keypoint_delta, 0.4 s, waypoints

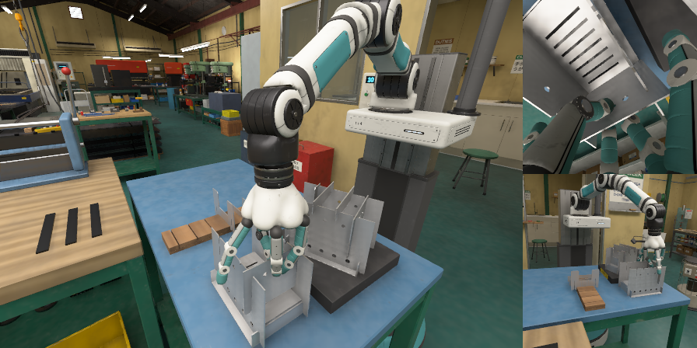R 27 300 327, 5 100 -9, 57 -10 -82, 0, tips 0 -6 146, 90 -29 145, 6 6 148, -6 6 148, -89 -29 145. Base. Camera 427, 0 38 93, 100 0 0

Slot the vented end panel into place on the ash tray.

R500514500497500504502499496t500515491i501499500m487487489r512485488l499500500 B500500500
